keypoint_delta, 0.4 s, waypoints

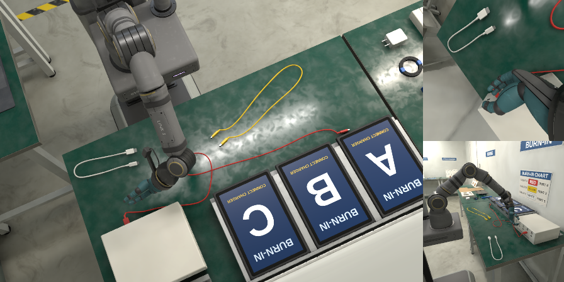R -315 1183 247, -85 10 -52, 2 99 15, 23, tips 13 22 104, 20 57 105, 5 57 105. Base. Camera 2081, -6 94 33, 100 7 0

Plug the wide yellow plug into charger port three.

R551495533482507532506509494t500499500i500500500m500500500 B500500500
